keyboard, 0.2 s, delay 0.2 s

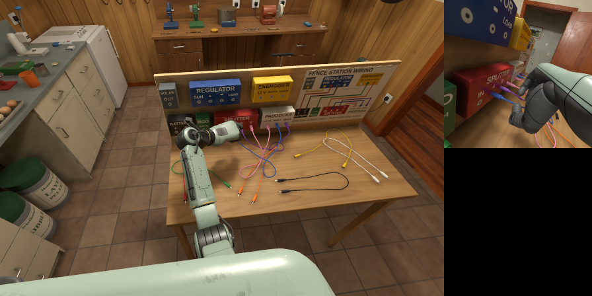R 43 624 634, 26 84 48, 89 -40 23, 9, tips 22 36 129, 23 76 131, 8 52 90, -14 49 80. Base. Head 83 48. Camera 757, 0 74 67, 100 0 0

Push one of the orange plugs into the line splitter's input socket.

> r1 s5 q3
